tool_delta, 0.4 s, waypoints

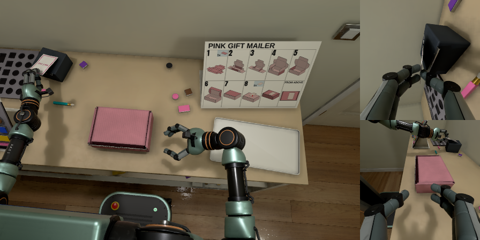R -40 853 230, -84 53 12, 10 -6 99, 44, tips 0 -31 145, 12 30 146, -12 30 147. L -598 897 535, -19 21 96, 4 98 -20, 0, tips 0 8 145, 12 -6 147, -12 -6 147. Base. Camera 1004, 0 94 34, 100 0 0

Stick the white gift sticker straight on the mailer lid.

R500500500t500501500i500500500 L501454444485500501500t500496498i500503499m500504499 B500500500
